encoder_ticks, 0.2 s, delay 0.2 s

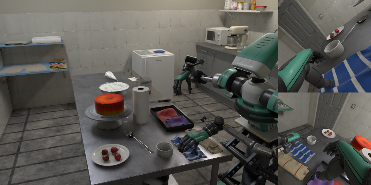R joints 64 75 -18 130 94 -79 44, 428 -195 1090, -1 35 -94, 97 22 8, 66, tips 15 6 124, 21 88 125, 4 87 125, -12 88 122, -28 89 109. L joints 60 40 -65 121 3 -79 70, 559 71 873, 43 -1 -90, -90 1 -43, 69, tips 15 -5 124, 21 -89 125, 4 -89 125, -12 -90 122, -28 -92 108. Torso joints 189. Base. Camera 1156 1021 1594, -32 -89 -34, -94 34 -1
2780,2905,1841,3524,3120,1145,2553,66,15,6,124,21,88,125,4,87,125,-12,88,122,-28,89,109,2729,2500,1308,3429,2083,1147,2849,69,15,-5,124,21,-89,125,4,-89,125,-12,-90,122,-28,-92,108,189,0,0,2048

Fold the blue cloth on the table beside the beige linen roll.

2781,2904,1840,3523,3119,1144,2553,66,15,5,124,21,88,125,4,87,125,-12,88,122,-27,89,109,2718,2536,1320,3443,2093,1169,2848,70,15,-5,124,21,-89,125,4,-89,125,-12,-90,122,-27,-92,108,189,0,0,2048
